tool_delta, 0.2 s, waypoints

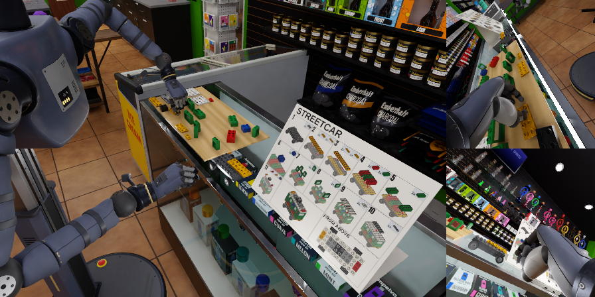R -79 600 695, 77 50 39, 45 -87 22, 0, tips 21 44 80, 17 48 125, 6 43 74, -10 40 66, -22 39 60. L -210 647 1206, 0 100 1, -59 -1 81, 10, tips 13 -29 124, 16 -63 125, 6 -44 74, -10 -40 66, -21 -39 60. Base. Camera 674, 0 58 82, 100 0 0

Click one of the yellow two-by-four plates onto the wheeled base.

R500500501t500501500i500499499m500500500r500500500l500500500 L501498502501500500499t501499500i499500500m500501500r500500500l500500500 B500500500
